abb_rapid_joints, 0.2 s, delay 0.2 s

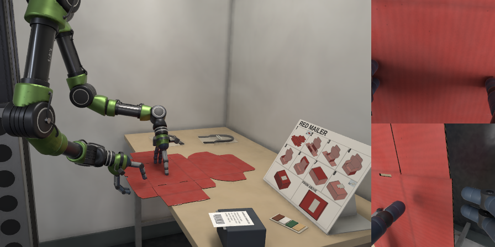R joints -58 -29 90 -92 -53 -65, 335 -106 11, 57 2 -82, -82 -3 -57, 66, tips 0 -42 142, 12 41 142, -12 40 143. L joints -16 8 73 40 -73 96, 485 34 18, 0 0 -100, 0 -100 0, 126, tips 0 75 146, 12 -74 147, -12 -74 146. Torso joints 756. Base. Camera 104 -1275 553, 34 91 -24, 94 -35 2
T_ROB_R: MoveAbsJ [-58.0,-29.4,90.5,-92.3,-53.3,-65.2], vmax, fine, tool0;
T_ROB_R: g_MoveTo 66.0;
T_ROB_R: Set_thumb [0.0,-42.3,141.7];
T_ROB_R: Set_index [11.5,41.1,142.3];
T_ROB_R: Set_middle [-11.5,40.5,142.6];
T_ROB_L: MoveAbsJ [-15.9,7.8,73.3,40.4,-73.0,96.5], vmax, fine, tool0;
T_ROB_L: g_MoveTo 126.1;
T_ROB_L: Set_thumb [0.0,74.8,146.1];
T_ROB_L: Set_index [11.5,-73.9,147.1];
T_ROB_L: Set_middle [-11.5,-73.8,146.2];
Set_torso [756.1];
Set_base [0.0,0.0,0.0];

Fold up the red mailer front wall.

T_ROB_R: MoveAbsJ [-52.2,-28.2,89.9,-94.8,-48.2,-65.5], vmax, fine, tool0;
T_ROB_R: Set_thumb [0.0,-41.7,140.9];
T_ROB_R: Set_index [11.5,41.3,142.3];
T_ROB_R: Set_middle [-11.5,40.4,142.7];
T_ROB_L: MoveAbsJ [-15.9,7.8,73.0,40.4,-73.0,96.3], vmax, fine, tool0;
T_ROB_L: g_MoveTo 125.5;
T_ROB_L: Set_thumb [0.0,74.8,145.1];
T_ROB_L: Set_index [11.5,-74.3,146.9];
T_ROB_L: Set_middle [-11.5,-73.7,146.2];
Set_base [0.2,-0.1,0.0];
